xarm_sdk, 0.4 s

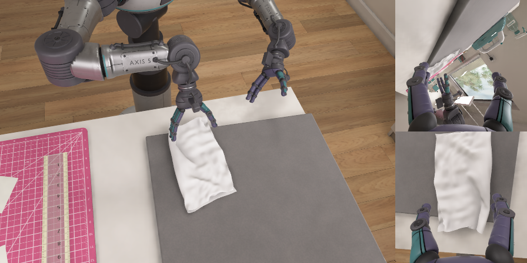R 371 -309 918, 33 -26 -91, -61 -79 0, 83, tips 0 -49 96, 8 48 97, -8 48 97. L 466 -133 921, 23 -93 -29, 74 -3 67, 83, tips 0 50 95, 8 -49 96, -8 -49 96. Camera 583 -679 1510, -28 51 -82, 85 52 3
right.set_servo_cartesian([371.2, -309.0, 918.1, 179.7, -24.9, -37.7])
right.set_gripper_position(850)
right.move_thumb(0.0, -49.2, 96.0)
right.move_index(7.6, 48.1, 97.0)
right.move_middle(-7.6, 47.9, 97.1)
left.set_servo_cartesian([465.9, -132.5, 921.1, 113.5, 42.7, 30.5])
left.set_gripper_position(850)
left.move_thumb(0.0, 50.1, 95.4)
left.move_index(7.6, -49.4, 96.5)
left.move_middle(-7.6, -49.4, 96.5)

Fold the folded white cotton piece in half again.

right.set_servo_cartesian([358.4, -298.7, 917.1, 179.7, -24.9, -37.6])
right.move_thumb(0.0, -49.1, 96.0)
right.move_index(7.6, 47.6, 97.1)
right.move_middle(-7.6, 47.8, 97.2)
left.set_servo_cartesian([465.9, -132.7, 920.9, 113.5, 42.7, 30.5])
left.move_index(7.6, -49.3, 96.5)
left.move_middle(-7.6, -49.3, 96.5)
